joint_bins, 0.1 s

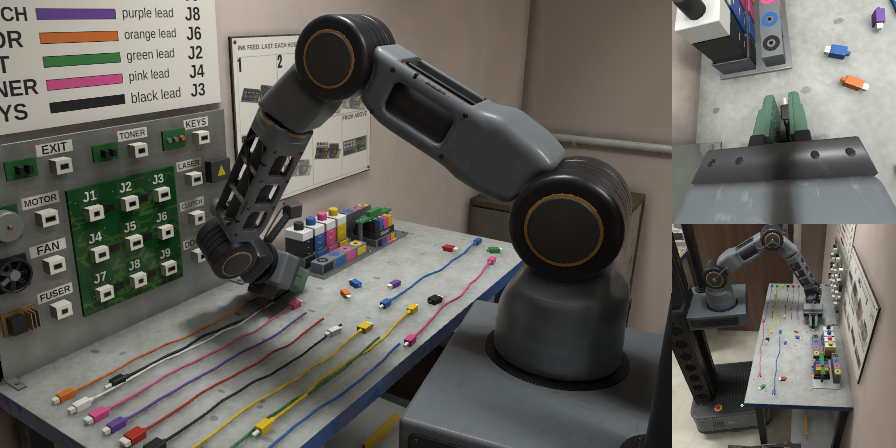R joints 2 53 97 -66 64 -33, 504 -171 873, -13 -82 -56, -99 15 0, 14. Torso joints 530. Base. Camera 4 690 1301, 42 -85 -32, -90 -44 0

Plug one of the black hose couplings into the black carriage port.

128 128 128 128 128 128 0 128 128 128 128
